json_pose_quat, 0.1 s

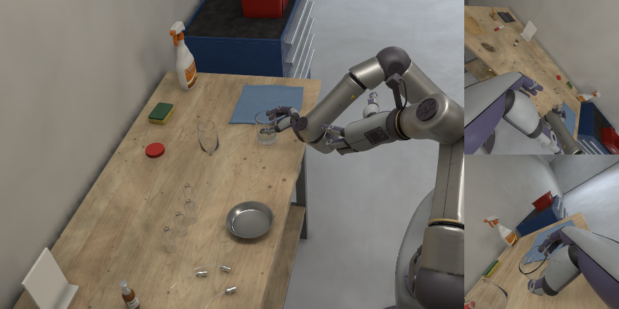R 642 -112 81, 91 17 -38, 18 -98 0, 64, tips 17 12 137, 26 92 138, 5 93 138, -15 90 134. L 275 160 418, 53 -78 -33, -60 -62 50, 106, tips 17 12 136, 28 -115 137, 5 -116 138, -18 -116 134. Camera -11 1026 1133, 44 -61 -67, -86 -49 -12
{"right": {"position": [0.642, -0.112, 0.081], "rotation": [0.049, -0.826, -0.077, -0.556], "gripper": 0.064, "thumb": [0.017, 0.012, 0.137], "index": [0.026, 0.092, 0.138], "middle": [0.005, 0.093, 0.138], "ring": [-0.015, 0.090, 0.134]}, "left": {"position": [0.275, 0.160, 0.418], "rotation": [0.402, 0.797, -0.167, 0.417], "gripper": 0.106, "thumb": [0.017, 0.012, 0.136], "index": [0.028, -0.115, 0.137], "middle": [0.005, -0.116, 0.138], "ring": [-0.018, -0.116, 0.134]}}

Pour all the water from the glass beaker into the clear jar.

{"right": {"position": [0.663, -0.112, 0.106], "rotation": [0.057, -0.825, -0.093, -0.554], "gripper": 0.050, "thumb": [0.018, 0.033, 0.134], "index": [0.025, 0.079, 0.137], "middle": [0.005, 0.087, 0.137], "ring": [-0.015, 0.087, 0.134]}}
